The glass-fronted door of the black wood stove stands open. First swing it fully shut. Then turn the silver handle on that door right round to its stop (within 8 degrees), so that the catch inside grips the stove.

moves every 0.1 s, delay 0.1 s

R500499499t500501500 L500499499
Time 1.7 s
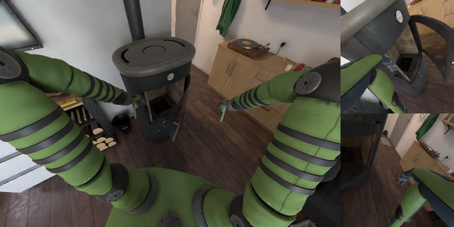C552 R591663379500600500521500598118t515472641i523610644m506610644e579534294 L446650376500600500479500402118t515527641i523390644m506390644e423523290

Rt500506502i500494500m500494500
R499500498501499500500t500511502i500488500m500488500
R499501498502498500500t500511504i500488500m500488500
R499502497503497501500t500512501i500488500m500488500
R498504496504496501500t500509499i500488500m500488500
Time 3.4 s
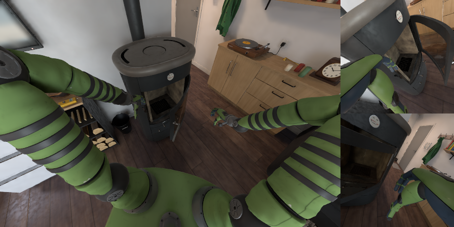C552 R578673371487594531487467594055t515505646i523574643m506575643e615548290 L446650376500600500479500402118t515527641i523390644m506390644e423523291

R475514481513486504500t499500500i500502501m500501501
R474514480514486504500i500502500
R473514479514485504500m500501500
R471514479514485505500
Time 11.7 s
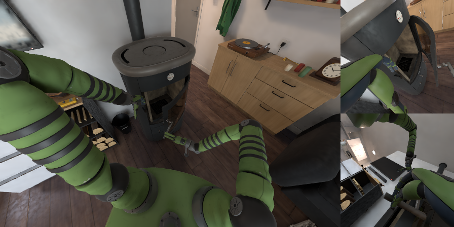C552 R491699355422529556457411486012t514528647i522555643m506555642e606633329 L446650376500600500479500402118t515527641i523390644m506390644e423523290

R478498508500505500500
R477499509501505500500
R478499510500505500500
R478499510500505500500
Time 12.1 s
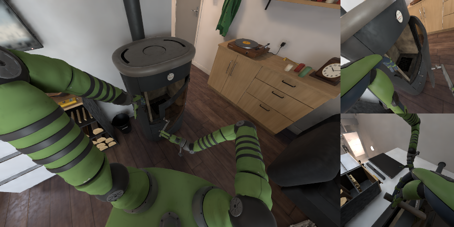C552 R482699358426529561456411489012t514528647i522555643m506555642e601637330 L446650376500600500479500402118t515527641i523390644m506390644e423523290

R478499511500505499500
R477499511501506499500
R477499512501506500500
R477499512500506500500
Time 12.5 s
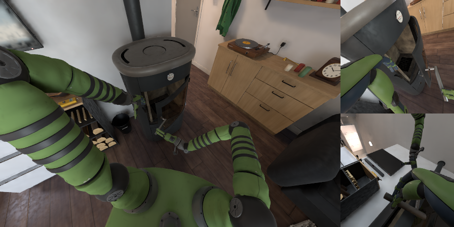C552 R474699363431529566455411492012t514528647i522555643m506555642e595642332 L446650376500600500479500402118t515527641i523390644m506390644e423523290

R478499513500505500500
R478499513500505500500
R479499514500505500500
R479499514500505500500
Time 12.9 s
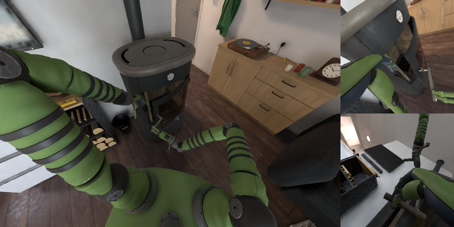C552 R466699368435529570455411496012t514528647i522555643m506556643e588646333 L446650376500600500479500402118t515527641i523390644m506390644e423523290

R480498514500505499500i498480490m499489494
R481499514500505500500
R481499513501505500500
R482499513501505500500
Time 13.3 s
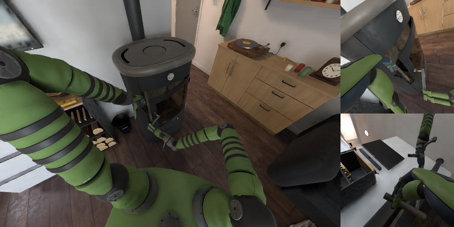C552 R458699374440529574455411498012t514528647i523555643m506555642e581649333 L446650376500600500479500402118t515527641i523390644m506390644e423523290

R483498513500505499500
R484498513500505500500
R484498513500504500500
R485498513501504500500
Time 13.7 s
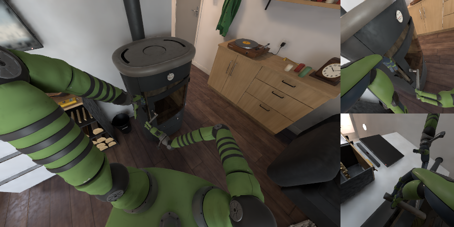C552 R452699379444529578455411501012t514528647i523555643m505555642e574651334 L446650376500600500479500402118t515527641i523390644m506390644e423523290

R486498512501504500500
R488498511500504500500
R489498510500504500500
R490499509
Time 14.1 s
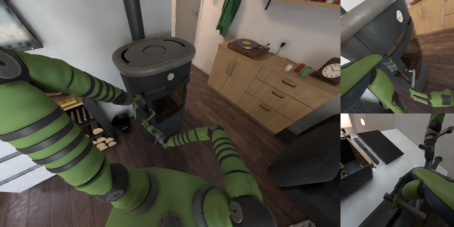C551 R449700385448529580455411504012t514528647i523555643m505555642e571654335 L448651378500600500479500402118t515527641i523390644m506390644e426523292

R491499509501503500500e484496502
R492499508e484493503
R494498507500502499500e485491504
R495498506500502499500e489494502
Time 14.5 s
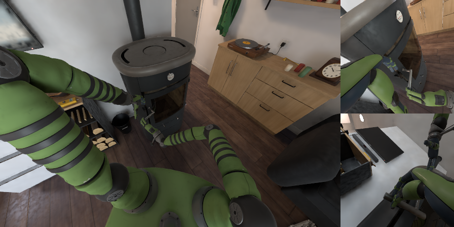C551 R446700388450529582455411504012t515528647i523555643m505555642e565652336 L448651378500600500479500402118t515527641i523390644m506390644e426523292

R496498504
R498498503
R499498502500501500500
hold
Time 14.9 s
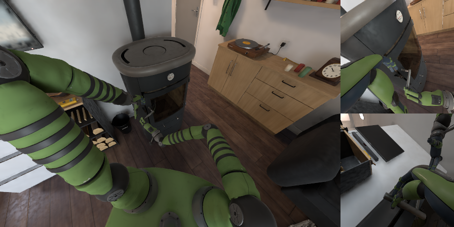C551 R445700390452530582455411505012t515528647i523555643m505555642e563652336 L448651378500600500479500402118t515527641i523390644m506390644e426523292

hold
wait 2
R500499500
R500499501
R499499502
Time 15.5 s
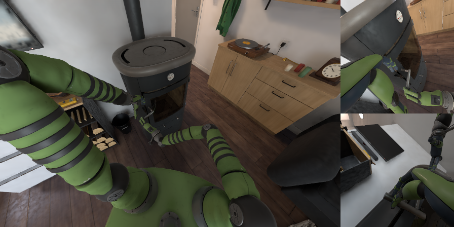C551 R444700390452530583455411506012t515528647i523555643m505555642e562652336 L448651378500600500479500402118t515527641i523390644m506390644e426523292

R499499502501501500500
R498499502e494498501
R498499502e492494502
Re491491503
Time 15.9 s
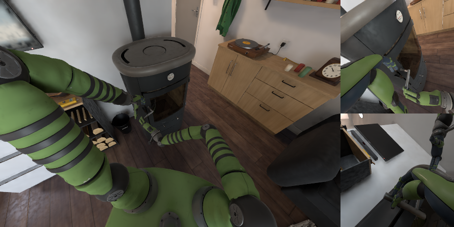C551 R443700391453529583455411506012t515528647i523555643m505555642e560652336 L448651378500600500479500402118t515527641i523390644m506390644e426524292

R498498501500501500500
R498498501e492493502
R498498502e494497501
R498498501
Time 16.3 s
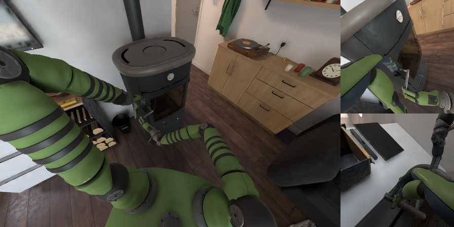C551 R442700392454529584455411506012t515528647i523555643m505555642e557649337 L448651378500600500479500402118t515527641i523390644m506390644e426523292

R498498501500501499500
R498498501
R498499502
R498499502
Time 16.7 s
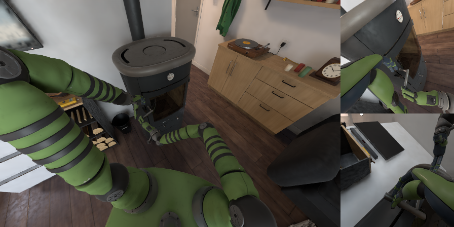C551 R442700393455530584455411507012t515528647i523555643m505555642e556649337 L448651378500600500479500402118t515527641i523390644m506390644e426523292

R498499501
R498499501500501500500
R498499501
R498499501
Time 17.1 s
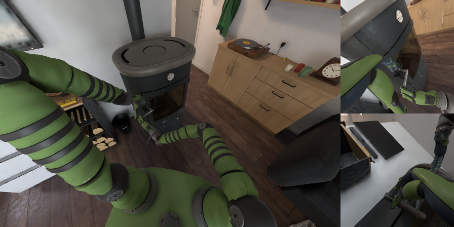C551 R441700394455529584455411507012t514528647i523555643m505555642e555650336 L448651378500600500479500402118t515527641i523390644m506390644e426523292

R498499502
R498499502500501500500
R498499502
R498499501
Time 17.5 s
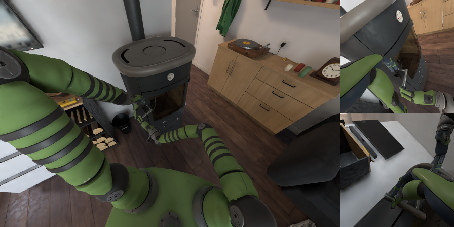C551 R440700395456529585455411508012t514528647i523555643m505555642e554650336 L448651378500600500479500402118t515527641i523390644m506390644e426523292

R498499501
R498499501
R498499501
R498499501500501499500i496481491m500489496
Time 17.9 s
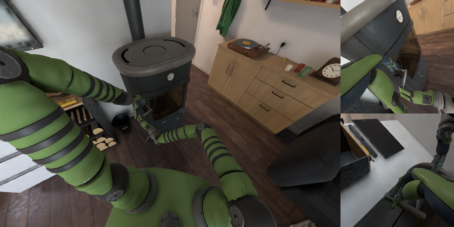C551 R439700396456529585455411508012t514528647i523555643m505555642e553650336 L448651378500600500479500402118t515527641i523390644m506390644e426523292

R498499501e492495501
R498499502e488492502
R498498504501501500500e489491501
R501499499500500500500e503504499
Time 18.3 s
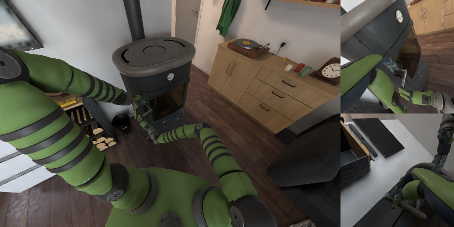C552 R437700394458530586455411508012t513528647i521555642m505555642e548648335 L446650376500600500479500402118t515527641i523390644m506390644e423523291

R501499499500500500500e505505499
Re504505499
hold
R500498500
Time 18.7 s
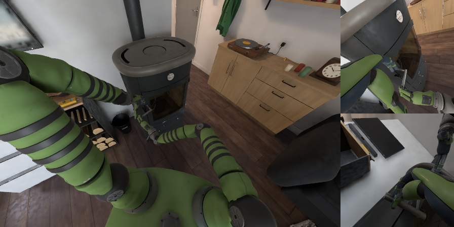C551 R439700395457530585455411508012t513528647i521555643m505555643e552650336 L448651378500600500479500402118t515527641i523390644m506390644e426523292

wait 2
R500499501501500499500
R501501501502500497500
R501503502503500495500
R502505503504500494500
R503507503506500492500
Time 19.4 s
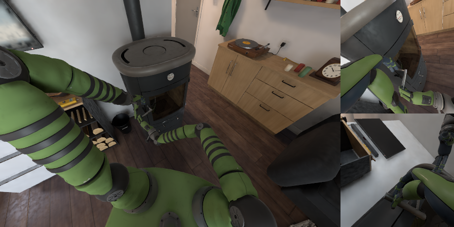C552 R437701394459529586452413506012t513528647i521555643m505555643e549649335 L446650376500600500479500402118t515527641i523390644m506390644e423523290

R504509504507500490500
R505510504507500488500
R506511505508500487500
R506511506508500487500
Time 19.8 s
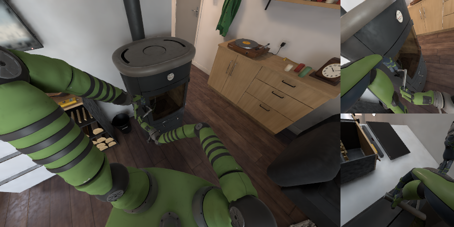C552 R439704395462527589441419499012t514528647i521555643m505555643e548647335 L446650376500600500479500402118t515527641i523390644m506390644e423523291

R507512506509500487500
R508511507509501486500
R509511507509501486500
R509509507508500486500
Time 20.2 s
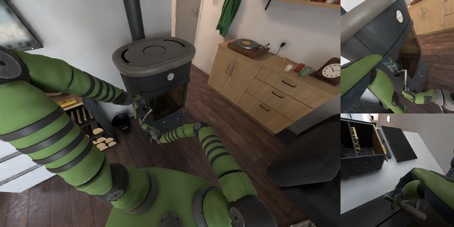C552 R441709397467523591428431491012t514528647i521555643m505555643e546646335 L446650376500600500479500402118t515527641i523390644m506390644e423523291

R509508508508500487500
R509507507507500488500
R509506507506501490500
R508504506506500491500
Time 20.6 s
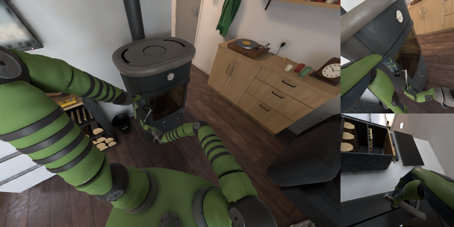C552 R444712399470519593418444485012t514528647i521555643m505555643e546644336 L446650376500600500479500402118t515527641i523390644m506390644e423523291

R507503506505500493500
R505501504503500495500
R504500504502501496500
hold
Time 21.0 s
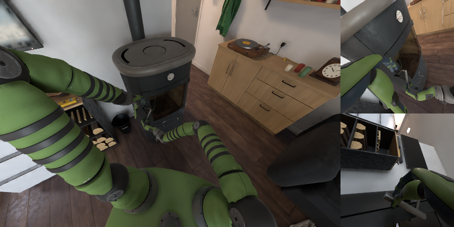C551 R448714402470516594414452481012t514528647i521555643m506555643e548643338 L448651378500600500479500402118t515527641i523390644m506390644e426523292

hold
hold
R502498502501500499500
R504500503502500497500m500488494
R505501504503500496500
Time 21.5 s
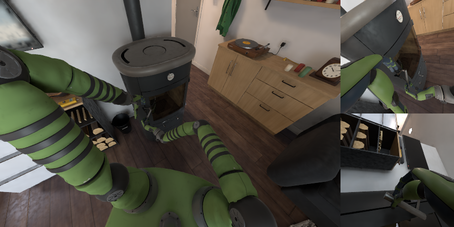C552 R446714400471516594413454481012t514528647i521555643m506555643e546642336 L446650376500600500479500402118t515527641i523390644m506390644e424523290

R506501505504501495500
R506501505504501494500
R506501505504501494500
R506501505504500494500
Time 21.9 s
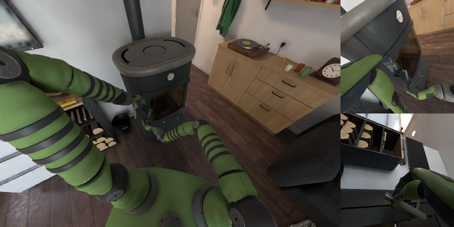C551 R450715403472514595410461479012t514528647i521555643m506555642e548642338 L448651378500600500479500402118t515527641i523390644m506390644e426523292

R506501505504500494500
R506501505504500494500
R506501505504501494500
R506500505504501494500t504540493i499481492
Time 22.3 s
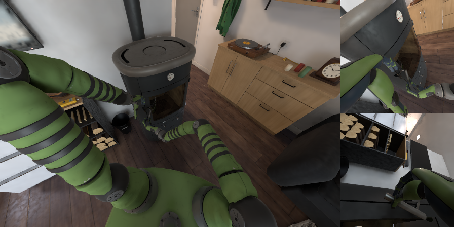C551 R452716404473511596408469477012t514528647i521555643m506555642e547641338 L448651378500600500479500402118t515527641i523390644m506390644e426523292

R506500505504500494500
R507500505504500494500
R506501505504500494500
R506501504504501494500i496483492
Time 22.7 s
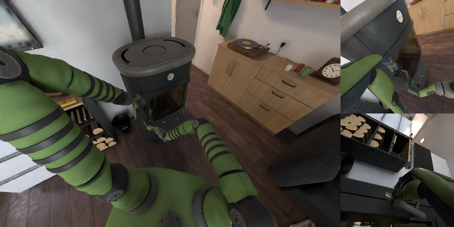C552 R452716404474509596406476476012t514528646i524555643m506555642e545639337 L446650376500600500479500402118t515527641i523390644m506390644e423523290

R506500504504501494500t503539494
R506500505504501494500
R507500505504500494500t503537494m499488494
R507500505504500494500
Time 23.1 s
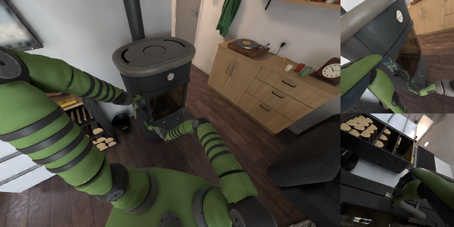C551 R456717406474506596404484475012t514528646i522555643m506556642e547638339 L448651378500600500479500402118t515527641i523390644m506390644e426523292

R507499505504500494500t503538494i498481492
R507499505504501494500
R507499505504501494500
R507499505504501494500
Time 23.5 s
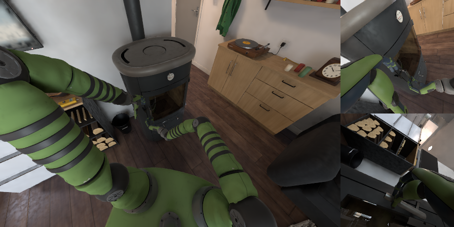C551 R458718408474503597404493475012t514528646i523555643m505556642e547637339 L448651378500600500479500402118t515527641i523390644m506390644e426523292

R507498505504500494500t503537495i497483493m500489495
R507498504504500494500
R506498504504501494500
R506498504504501494500t504538493i497481491m500487494
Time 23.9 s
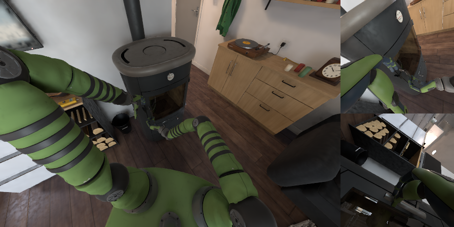C551 R460718409474501597403501474012t514529647i523556643m505556643e547635339 L448651378500600500479500402118t515527641i523390644m506390644e426523292

R508498505504501494500e503497501
R509498507504501494500t503538493i497479490
R510497508504501494500
R500499499499500501500t502534494
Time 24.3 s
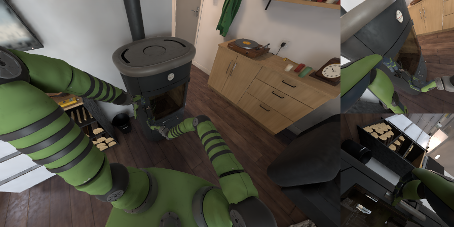C551 R461718409474498596404509474011t515531646i522559644m505558643e547633340 L448651378500600500479500402118t515527641i523390644m506390644e426523292

hold
hold
L500498498
R502499500
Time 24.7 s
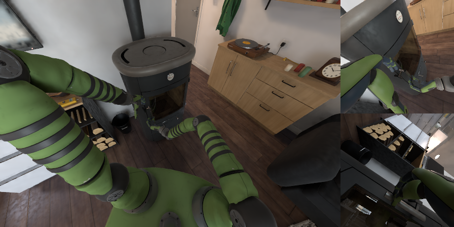C551 R460718409473499596404507473011t515530646i522557643m505557643e547634339 L448651378500600500479500402118t515527641i523390644m506390644e426523292

hold
Rt501523498i499486495m500491496 L501499499
Rt500505500i500496499m500498499
Rt500499500i500501500m500501500
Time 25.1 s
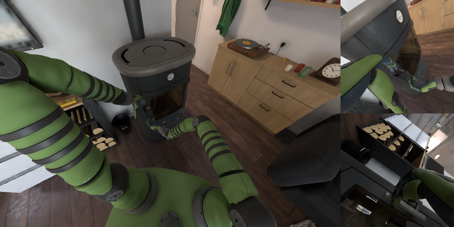C551 R460718409473499596404507473012t515530646i522557644m505557643e547634339 L448651378500600500479500402118t515527641i523390644m506390644e426523292

Rt500499500i499501500m500502500
Rt500498500i499501500m500502500
R501499500t500498500i500502500m500502500
Rt500490500i500506499m500507500
Rt500485500i501514499m501514500
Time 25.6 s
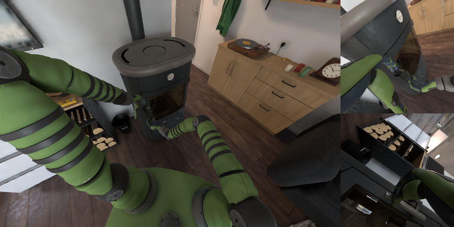C551 R461718409474499596404507474019t515527646i522561644m505560643e547634339 L448651378500600500479500402118t515527641i523390644m506390644e426523292

Rt500481499i501518499m501516500
Rt500482498i501517500m501516500
Rt500484498i500512501m500512500
Ri500505501m500506501
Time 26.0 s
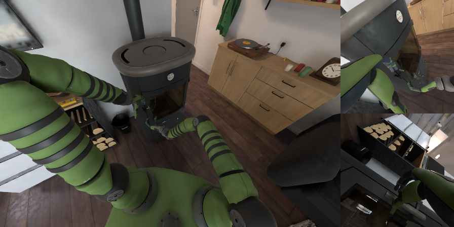C551 R460718409474499596404507474060t515506646i523582643m506580643e547634339 L448651378500600500479500402118t515527641i523390644m506390644e426523292

Ri500500501m500501500
Ri500498500
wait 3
R501498498
R502498496
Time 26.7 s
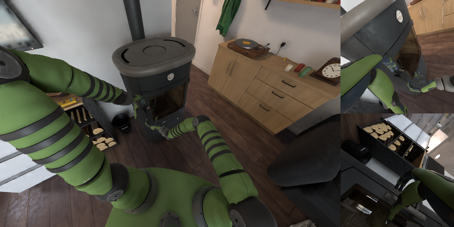C551 R460718409474499596404507474070t515498644i523583644m506583643e547634339 L448651378500600500479500402118t515527641i523390644m506390644e426523292

R502499494
R503499491
R504499488
R506499486
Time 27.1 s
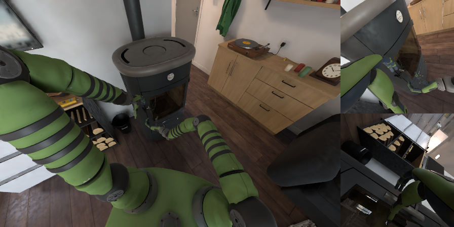C551 R461718407474499596404507474070t515498644i523583644m506583643e548633340 L448651378500600500479500402118t515527641i523390644m506390644e426523292

R507499485
R508499483
R510499481
R512499479
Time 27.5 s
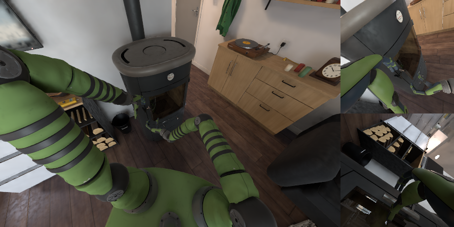C551 R464718401474499596404507474070t515498644i523583644m506583643e550631340 L448651378500600500479500402118t515527641i523390644m506390644e426523292

R514499478
R515499477
R516499476
R517499476
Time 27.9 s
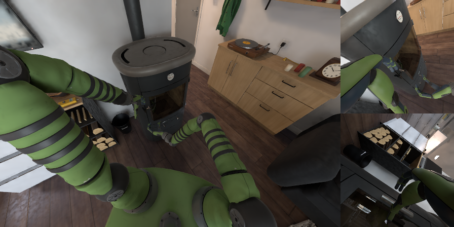C551 R469718393474499596404507474070t515498644i523583644m506583643e554630341 L448651378500600500479500402118t515527641i523390644m506390644e426523292

R518499477
R518499478
R516499478
R515499480
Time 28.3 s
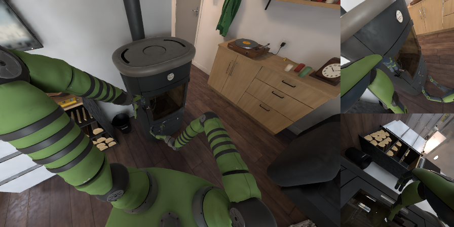C551 R475718385474499596404507474070t515498644i523583644m506583643e558629342 L448651378500600500479500402118t515527641i523390644m506390644e426523292

R514499483
R512499486
R509499490
R505499493
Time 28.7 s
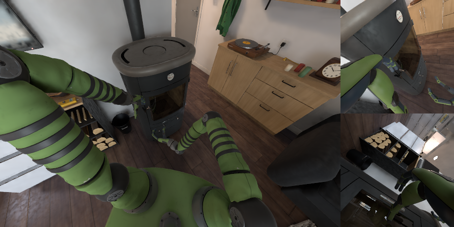C551 R480718379474499596404507474070t515498644i523583644m506583643e560628342 L448651378500600500479500402118t515527641i523390644m506390644e426523292

R503499497
hold
hold
hold
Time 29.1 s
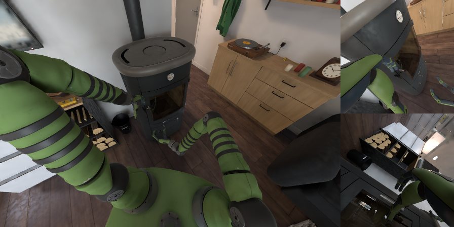C552 R479717376474499597404507474070t515498644i523583644m506583643e558628340 L446650376500600500479500402118t515527641i523390644m506390644e423523290

hold
hold
hold
hold
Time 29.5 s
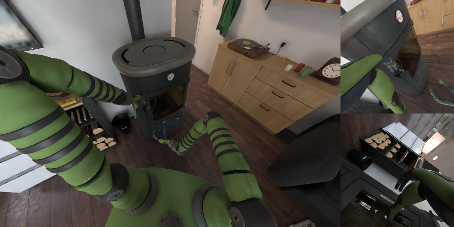C551 R481718378474499596404507474070t515498644i523583644m506583643e561628342 L448651378500600500479500402118t515527641i523390644m506390644e426523292

hold
hold
hold
hold
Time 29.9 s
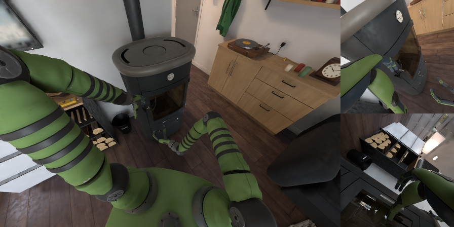C551 R481718378474499596404507474070t515498644i523583644m506583643e561628342 L448651378500600500479500402118t515527641i523390644m506390644e426523292

done
